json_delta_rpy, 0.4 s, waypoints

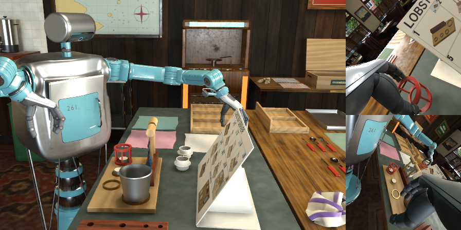R 377 -299 263, 0 0 -100, 17 99 0, 50, tips 16 14 125, 21 80 126, 4 79 125. L 642 416 160, 0 0 -100, -98 -22 0, 67, tips 15 -5 125, 21 -86 125, 4 -88 125. Base. Camera 1290 -779 601, -61 74 -28, 77 64 1

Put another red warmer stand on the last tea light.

{"right": {"position": {"x": 0.0, "y": -0.2, "z": 0.0}, "thumb": {"thumb_x": 0.1, "thumb_y": 0.1, "thumb_z": 0.0}, "middle": {"middle_x": 0.1, "middle_y": -0.2, "middle_z": -0.1}}, "left": {"position": {"x": -97.9, "y": -82.7, "z": 104.2}, "rotation": {"roll": 0.0, "pitch": 0.5, "yaw": -24.2}, "grip": 0.55, "thumb": {"thumb_x": 0.2, "thumb_y": -11.8, "thumb_z": 0.0}, "index": {"index_x": -0.6, "index_y": 10.2, "index_z": -0.2}, "middle": {"middle_x": 0.2, "middle_y": 2.8, "middle_z": -0.2}}}
